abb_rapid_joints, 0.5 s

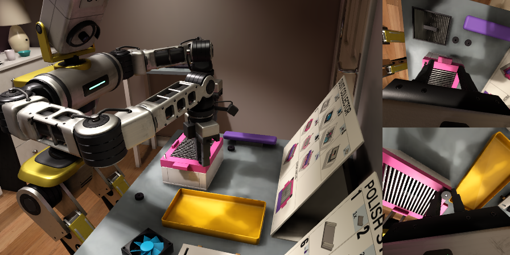R joints 90 18 -84 91 -90 96 -152, 438 -24 899, 0 0 -100, 72 -70 0, 26. L joints 91 45 -77 116 -83 102 163, 381 157 940, 0 0 -100, 100 1 0, 58. Torso joints 325. Base. Camera 710 -734 1351, -35 83 -43, 93 36 -6
T_ROB_R: MoveAbsJ [89.6,17.7,-84.1,91.4,-90.0,95.9,-152.0], vmax, fine, tool0;
T_ROB_R: g_MoveTo 25.5;
T_ROB_L: MoveAbsJ [91.0,44.7,-77.0,115.9,-83.3,102.0,162.6], vmax, fine, tool0;
T_ROB_L: g_MoveTo 57.7;
Set_torso [324.8];
Set_base [0.0,0.0,0.0];

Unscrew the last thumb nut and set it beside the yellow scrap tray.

T_ROB_R: MoveAbsJ [89.6,17.7,-84.0,91.5,-90.0,95.9,-143.0], vmax, fine, tool0;
T_ROB_R: g_MoveTo 37.1;
Set_base [-0.1,0.0,0.0];
